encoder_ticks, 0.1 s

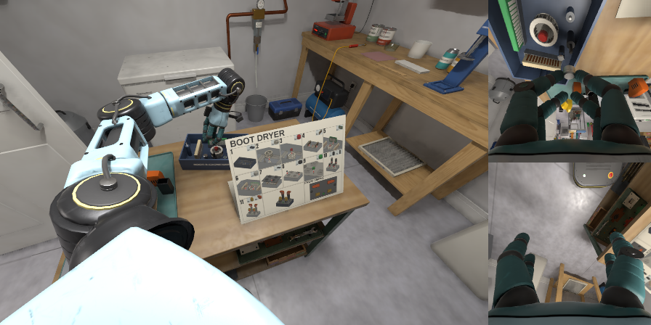R joints -11 131 25 120 -50 78 129, 382 -260 313, 0 0 -100, 0 100 0, 112, tips 19 -66 131, 19 66 131, -19 66 131, -19 -66 131. L joints 66 70 -65 83 -108 115 -113, 409 500 162, -36 23 -90, -54 -84 1, 14, tips 19 14 131, 19 -15 131, -19 -10 129, -19 9 129. Torso joints 706. Base. Head 42 48. Camera 112 54 604, 49 45 -75, 67 -74 0
1925,3543,2334,3410,1483,2941,3516,112,19,-66,131,19,66,131,-19,66,131,-19,-66,131,2804,2841,1305,2997,822,3359,760,14,19,14,131,19,-15,131,-19,-10,129,-19,9,129,706,0,0,2048,2527,2595

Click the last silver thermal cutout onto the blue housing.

1925,3542,2334,3410,1484,2941,3516,112,19,-66,131,19,66,131,-19,66,131,-19,-66,131,2801,2763,1291,2915,797,3335,782,0,19,10,130,19,-10,129,-19,-10,129,-19,9,129,706,0,0,2048,2526,2595
